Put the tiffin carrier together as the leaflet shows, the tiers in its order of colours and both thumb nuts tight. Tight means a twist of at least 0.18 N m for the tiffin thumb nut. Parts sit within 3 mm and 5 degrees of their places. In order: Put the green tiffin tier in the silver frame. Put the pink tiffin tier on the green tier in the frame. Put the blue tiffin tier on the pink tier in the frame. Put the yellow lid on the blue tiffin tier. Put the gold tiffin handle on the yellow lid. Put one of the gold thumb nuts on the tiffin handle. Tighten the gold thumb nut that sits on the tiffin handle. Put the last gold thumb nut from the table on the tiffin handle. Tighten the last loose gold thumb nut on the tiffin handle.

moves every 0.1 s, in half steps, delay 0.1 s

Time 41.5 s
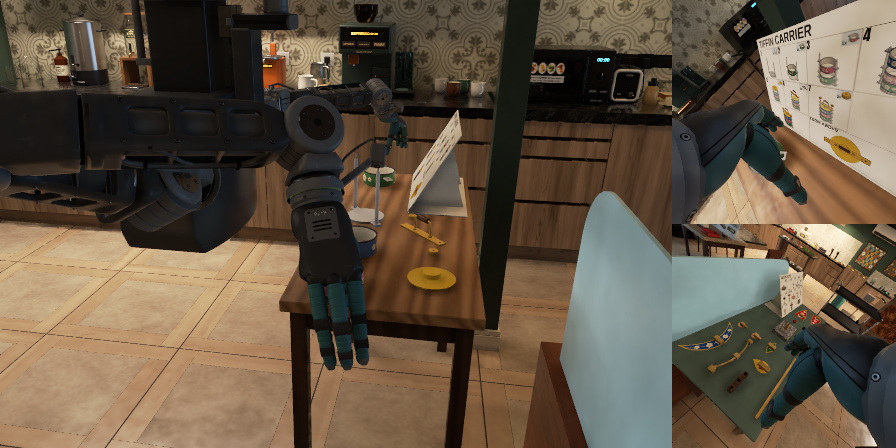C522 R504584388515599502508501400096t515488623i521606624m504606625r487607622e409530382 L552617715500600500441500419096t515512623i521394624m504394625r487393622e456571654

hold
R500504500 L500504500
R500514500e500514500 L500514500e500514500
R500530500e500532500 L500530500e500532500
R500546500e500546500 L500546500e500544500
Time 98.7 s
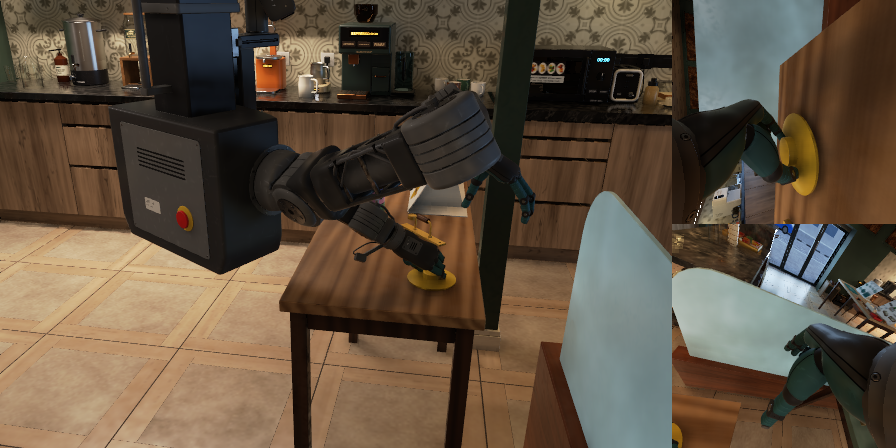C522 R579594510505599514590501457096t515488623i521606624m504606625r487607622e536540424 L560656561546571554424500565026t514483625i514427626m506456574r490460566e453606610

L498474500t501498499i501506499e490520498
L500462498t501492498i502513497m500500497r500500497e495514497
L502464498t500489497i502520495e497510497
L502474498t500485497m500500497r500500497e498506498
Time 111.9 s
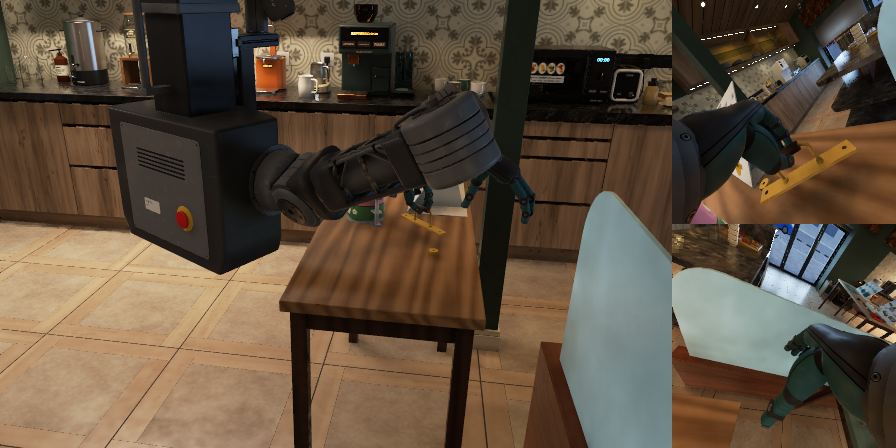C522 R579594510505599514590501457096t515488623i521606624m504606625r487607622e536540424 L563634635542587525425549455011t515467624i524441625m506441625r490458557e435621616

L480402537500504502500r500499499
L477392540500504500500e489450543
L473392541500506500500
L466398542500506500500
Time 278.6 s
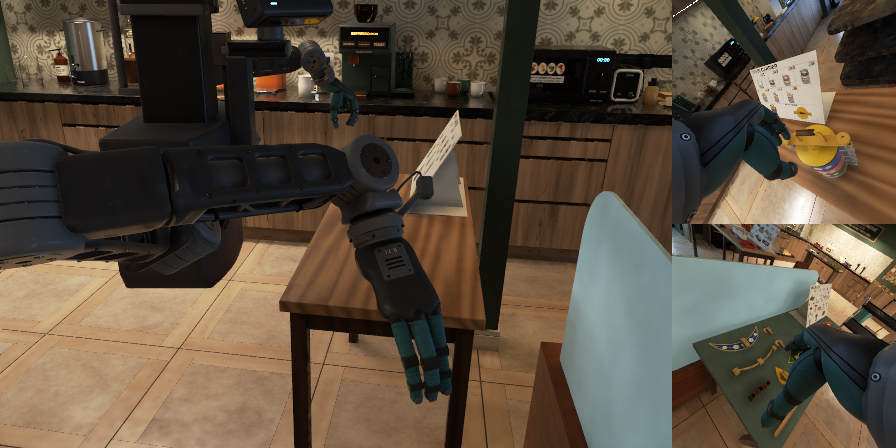C522 R524594388514599505527501404096t515488623i521606624m504606625r487607622e431540364 L506585666500600501421500438037t515479625i524427626m506428625r490459566e400548625

hold
Lm500499500
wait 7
L500500500500502500500
hold
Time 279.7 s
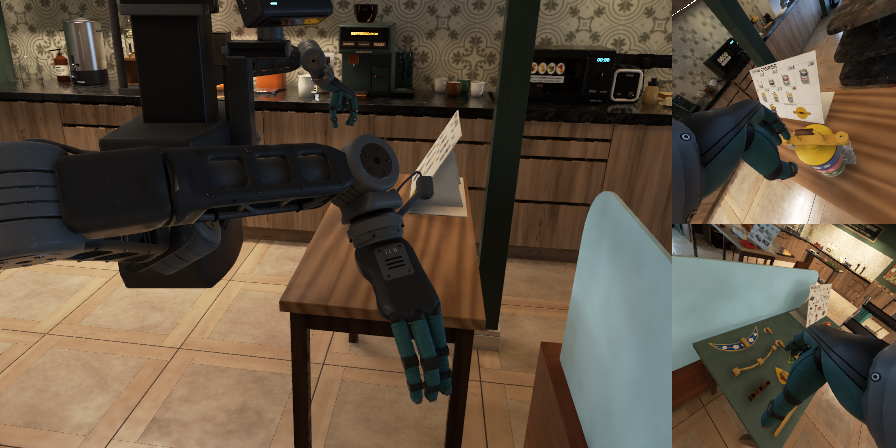C522 R524594388514599505527501404096t515488623i521606624m504606625r487607622e431540364 L506585666500600500421500439038t515480625i524427626m506427625r490459566e401548625

hold
hold
hold
hold
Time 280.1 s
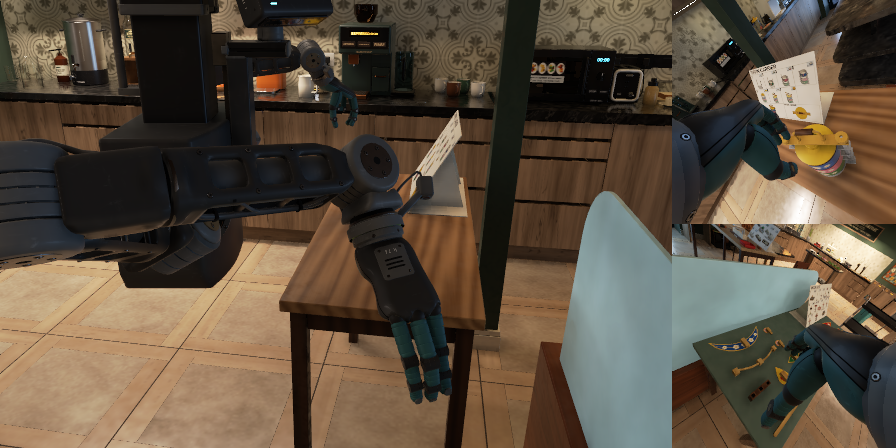C522 R524594388514599505527501404096t515488623i521606624m504606625r487607622e431540364 L506585666500600500421500439038t515480625i524427626m506427625r490459566e401548625

done
